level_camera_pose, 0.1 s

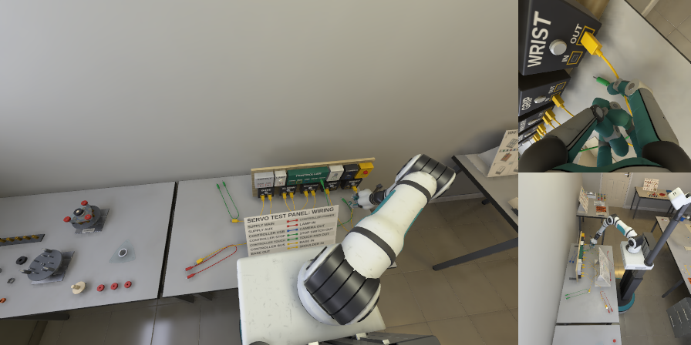R 521 1007 556, -24 87 44, -19 40 -90, 26, tips 0 32 85, 19 -6 146, -4 -10 124, -12 17 146, 18 6 102. Base. Camera 1875, 0 80 60, 100 0 0
R630752389476587544481540410026t500500500i500500500m500500500r500500500l500500500 B500500500

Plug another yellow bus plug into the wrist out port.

R630752389477586545476540411031t500496514i500500499m491492483l502501489
